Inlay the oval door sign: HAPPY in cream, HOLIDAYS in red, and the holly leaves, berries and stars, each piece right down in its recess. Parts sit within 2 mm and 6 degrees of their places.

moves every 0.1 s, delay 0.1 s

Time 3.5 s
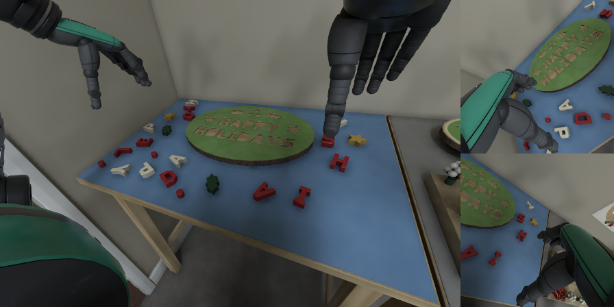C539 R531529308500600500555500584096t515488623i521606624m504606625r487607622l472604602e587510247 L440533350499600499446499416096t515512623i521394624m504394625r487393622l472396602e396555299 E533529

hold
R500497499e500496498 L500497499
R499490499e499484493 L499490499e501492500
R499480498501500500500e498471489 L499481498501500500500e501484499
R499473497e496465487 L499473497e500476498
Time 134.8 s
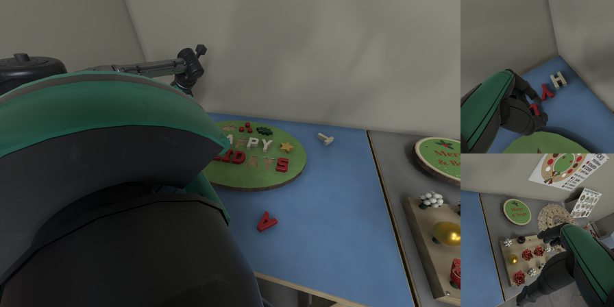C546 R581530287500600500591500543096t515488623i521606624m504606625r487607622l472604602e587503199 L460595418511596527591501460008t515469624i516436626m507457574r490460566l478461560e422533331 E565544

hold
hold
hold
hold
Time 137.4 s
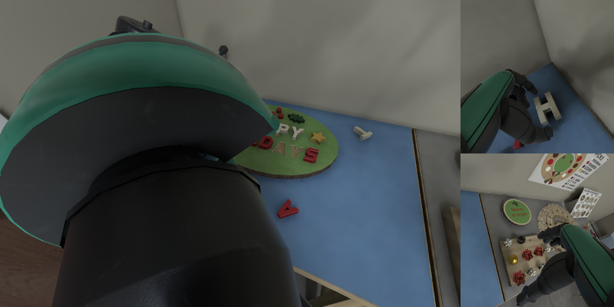C548 R587529279500600500595500532096t515488623i521606624m504606625r487607622l472604602e583502190 L464620448514596526586502449043t515493624i515414625m507456574r490460566l478461560e453536351 E571547

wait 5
L501499500
hold
hold
L500500500
hold
hold
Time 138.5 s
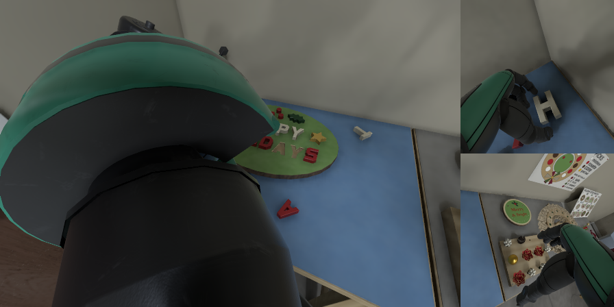C548 R587529279500600500595500532096t515488623i521606624m504606625r487607622l472604602e583502190 L464621448514596525586501449043t515493624i515414625m507456574r490460566l478461560e453536351 E571547

Lt500494500i500506500
hold
Li500506500
Lt500496500i500505500
Li500505500
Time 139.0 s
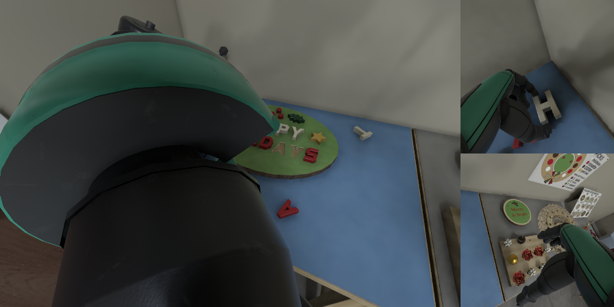C548 R587529279500600500595500532096t515488623i521606624m504606625r487607622l472604602e583502190 L464621448514596525586501449035t515487624i515419625m507456574r490460566l478461560e454536351 E571547

Lt500497500i500505500
Lt500501500i500500501
Lt501495500i501505500m500500499r500500499
Lt501488498i501512498m500500497r500500497l501500497
Lt502482497i502517496
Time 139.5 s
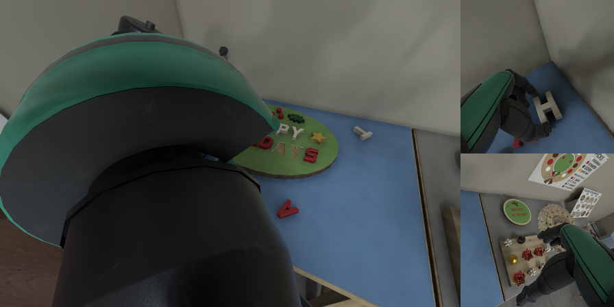C548 R587529279500600500595500532096t515488623i521606624m504606625r487607622l472604602e583502190 L464621448514596525586501449030t515485624i515424626m507456574r490460566l478461559e454536351 E571547

L500494500t501483497m500500497r500500497
L500484500t501481497i502517497m500500497r500500497l501499497
L502475496500503500500m500500497
L506471489500508500500t501482497m500500497r500500497e469497484
